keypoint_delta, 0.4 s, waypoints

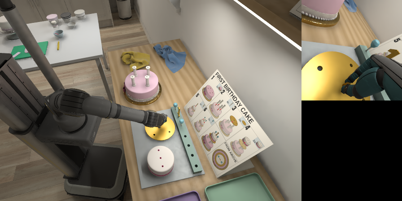R 16 848 524, -7 100 -1, 65 6 76, 0, tips 12 28 105, 14 45 106, 5 37 60. Base. Camera 882, -3 77 63, 100 4 0

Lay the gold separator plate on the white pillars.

R497462505498501497504501504t501511496i501494497m500500497
